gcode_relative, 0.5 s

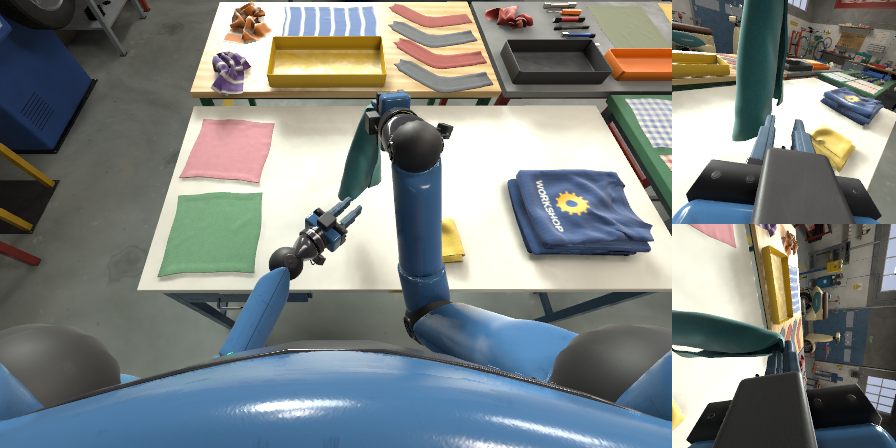R 606 -89 1221, 89 12 -44, 43 6 90, 3. L 498 -40 1000, 73 -67 -13, -68 -74 0, 26. Base. Head 0 62. Camera 95 0 1662, 47 0 -88, 0 -100 0

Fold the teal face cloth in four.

T1 G91 G1 X0.0 Y0.0 Z0.0 A0.0 B0.0 C0.0 S0.0
T2 G91 G1 X17.3 Y-24.5 Z3.0 A-1.0 B-0.7 C4.3 S26.0
